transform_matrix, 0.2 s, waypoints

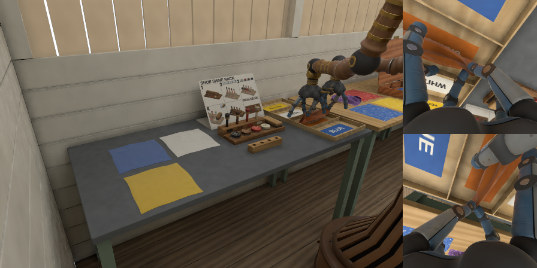R 578 -196 78, 0 1 -100, 94 -35 0, 0, tips 0 6 175, 129 0 171, 0 25 178, -115 0 177. L 591 -2 77, 0 0 -100, -95 31 0, 0, tips 0 6 179, 116 0 177, 0 -14 179, -116 0 177. Base. Camera -357 1295 640, 78 -46 -42, -51 -86 -1
right matrix: 0.346 0.938 0.000 0.578 0.938 -0.346 0.006 -0.196 0.005 -0.002 -1.000 0.078; gripper: 0.000; thumb: 0.000 0.006 0.175; index: 0.129 0.000 0.171; middle: 0.000 0.025 0.178; ring: -0.115 0.000 0.177
left matrix: -0.311 -0.950 -0.003 0.591 -0.950 0.311 0.003 -0.002 -0.002 0.004 -1.000 0.077; gripper: 0.000; thumb: 0.000 0.006 0.179; index: 0.116 0.000 0.177; middle: 0.000 -0.014 0.179; ring: -0.116 0.000 0.177
base: 0.000 0.000 0.000

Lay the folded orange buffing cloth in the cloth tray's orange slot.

right matrix: 0.346 0.938 0.000 0.570 0.938 -0.346 0.005 -0.195 0.004 -0.002 -1.000 0.070; thumb: 0.000 0.015 0.170; index: 0.129 0.000 0.170; middle: 0.000 0.005 0.166; ring: -0.116 0.000 0.177
left matrix: -0.311 -0.950 -0.003 0.584 -0.950 0.311 0.002 -0.003 -0.001 0.003 -1.000 0.070; thumb: 0.000 -0.005 0.173; middle: 0.000 0.000 0.170; ring: -0.116 0.000 0.176
